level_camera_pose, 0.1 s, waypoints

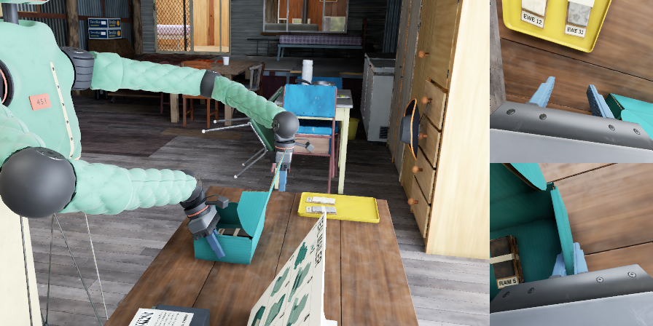R -59 617 1130, 46 88 -10, -20 0 -98, 9. L 136 546 1480, -1 100 0, -15 -1 -99, 62. Base. Camera 646, 0 30 95, 100 -1 0
R485654532546588490480500402009 L534636620499600500485499401062 B500500500

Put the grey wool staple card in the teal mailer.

R485655532546589491481499402000 L560642619500600500488500401062
